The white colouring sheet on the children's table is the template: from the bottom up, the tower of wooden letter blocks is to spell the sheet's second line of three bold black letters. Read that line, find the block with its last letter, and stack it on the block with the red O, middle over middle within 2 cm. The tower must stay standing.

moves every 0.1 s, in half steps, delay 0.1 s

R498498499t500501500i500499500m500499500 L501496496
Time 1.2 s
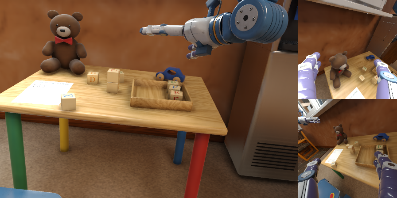C522 R515525409447533578584533544126t500425646i512574647m488574647e534429381 L401491491557537574581491442126t500575645i512426647m488426647e366389425

R491500496496500495500t500512500i500488500m500488500
R477500499491500489500
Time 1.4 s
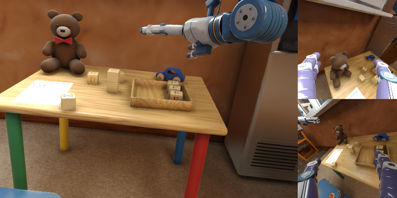C522 R514525409447534578584532543124t500429646i512570647m488570647e534428381 L401490491557537574581490442126t500575645i512426647m488426647e366389425

R452504504485500483500t500510499i500490499m500490499 L499498497
R422510506480498480500t500507499i500490499m500490499
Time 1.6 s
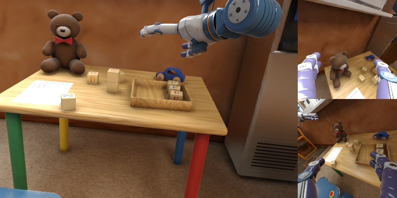C522 R510525410450541576586529541107t500437646i512561647m488561647e535423382 L401490491557537574581490442126t500575645i512426647m488426647e366389425

R402514507475498479500t500506500i500489500m500489500
R392516508474498478500t500506500i500488500m500488500
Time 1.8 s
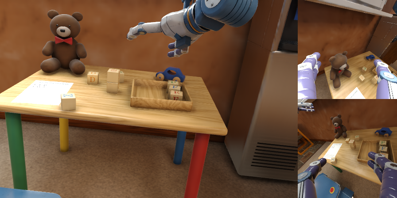C522 R496528411454555570589525538094t500442646i512553647m488553647e533419387 L401490491557536574581490442126t500575645i512426647m488426647e366389425

R389520508475496476500t500506500i500488500m500488500
R391526510475496476500t500507500i500488500m500488500
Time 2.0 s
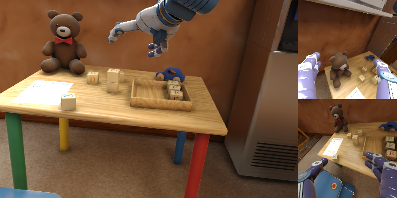C522 R487530412458562566590522538086t500445646i512547647m488547647e525418396 L401490491557537574581490442126t500575645i512426647m488426647e366389425

R390532511474496478500t500508500i500495500m500495500
R394536512477498477500t500509500i500495500m500495500
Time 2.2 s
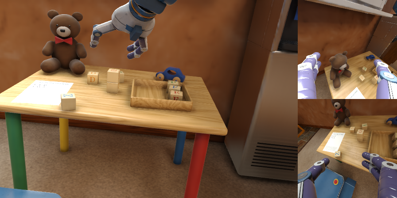C522 R473535414464574556591517537074t500451646i512542647m488542647e510419407 L401490491557537574581490442126t500575645i512426647m488426647e366389425

R399544515477498477500t500509500i500496500m500496500
R401552519475498476500t500504500i500499500m500499500 L501498496
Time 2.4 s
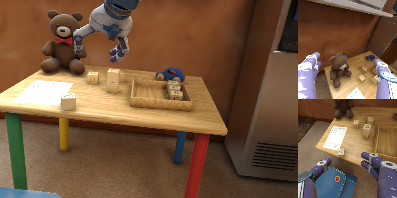C522 R465539415468580551592513537068t500455646i512540647m488540647e490419415 L401490491557537574581490442126t500575645i512426647m488426647e366389425

R414560522476498475500t500507499i500492499m500492499
R430566523478498476500t500504500i500499500m500499500
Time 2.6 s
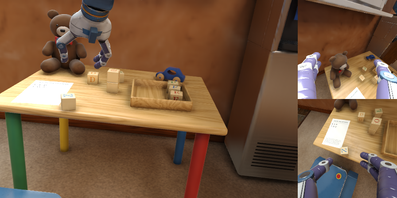C522 R454548419478588541593506537060t500459645i512536646m488536646e470420418 L400491491557537574581490442126t500575645i512426647m488426647e366389425

R454558520480500480500t500512499i500491499m500491499
R474542514482500481500t500501500i500502500m500502500
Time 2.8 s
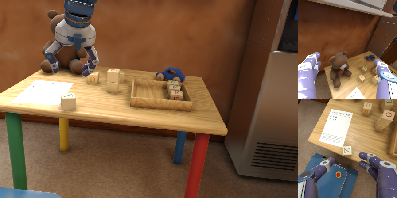C522 R450554421484592535593502536052t500465645i512533646m488533646e460421417 L400491491557537574581490442126t500575645i512426647m488426647e366389425

R490522508487500487500
R497506501
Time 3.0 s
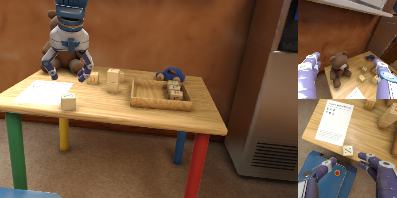C522 R449556421488594531593500536057t500462645i512536646m488536646e456422416 L401491491557537574581490442126t500575645i512426647m488426647e366389425

hold
hold
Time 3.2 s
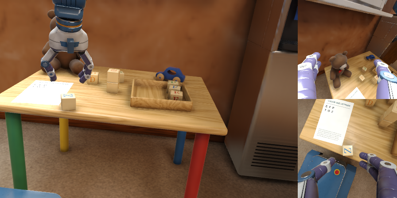C522 R449556421488594531593500536059t500461645i512537646m488537646e456422416 L401491491557537574581490442126t500575645i512426647m488426647e366389425

hold
hold
hold
R498498496
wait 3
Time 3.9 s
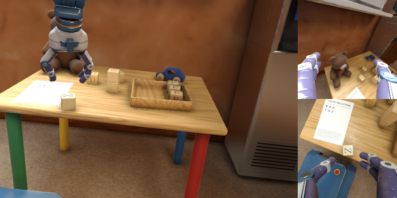C522 R449556421488594531593500536059t500461645i512537646m488537646e456422416 L401491491557537574581490442126t500575645i512426647m488426647e366389425

R499504497
R500514500
R498528503
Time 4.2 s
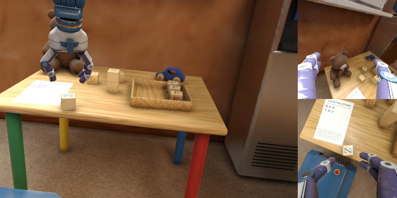C522 R449558421488594531593500536059t500461645i512537646m488537646e456423416 L400491491557537574581490442126t500575645i512426647m488426647e366389425

R495542508
R494548513500502500500
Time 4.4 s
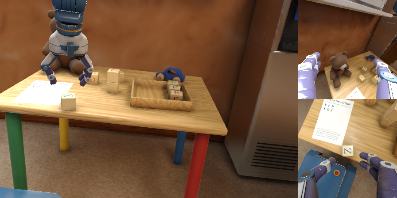C522 R448562423488594531593500536059t500461645i512537646m488537646e457427415 L401491491557537574581490442126t500575645i512426647m488426647e366389425

R493550514
R493550514
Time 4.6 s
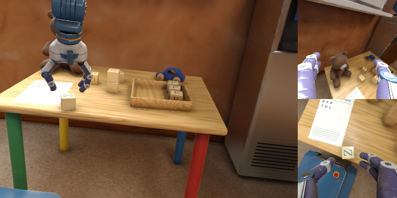C522 R448568425488594531594500535059t500461645i512537646m488537646e458432413 L400491491557537574581490442126t500575645i512426647m488426647e366389425

R494544513
R496530507
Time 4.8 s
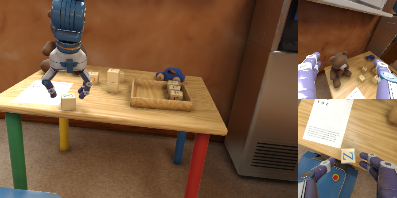C522 R447573426488594531594500535059t500461645i512537646m488537646e459437411 L400491491557537574581490442126t500575645i512426647m488426647e366389425

R496516502
R497506501
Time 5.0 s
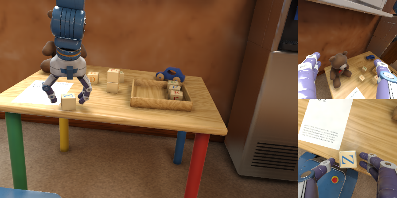C522 R447576427488594531594500535059t500461645i512537646m488537646e459440409 L401491491557537574581490442126t500575645i512426647m488426647e366389425

hold
hold
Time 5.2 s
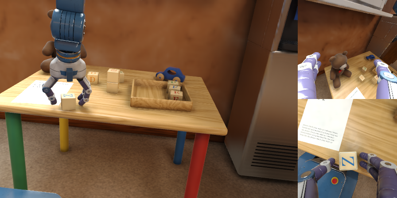C522 R447576427488594531594500535059t500461645i512537646m488537646e459440409 L401491491557537574581490442126t500575645i512426647m488426647e366389425

hold
Rt500505500i500495500m500495500
hold
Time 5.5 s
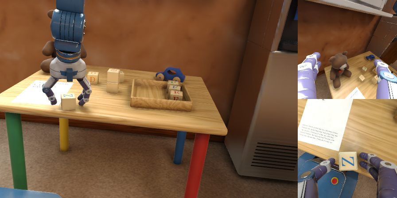C522 R447576427488594531594500535058t500462645i512537646m488537646e459440409 L401491491557537574581490442126t500575645i512426647m488426647e366389425

Rt500505500
Rt500505500i500495500m500495500
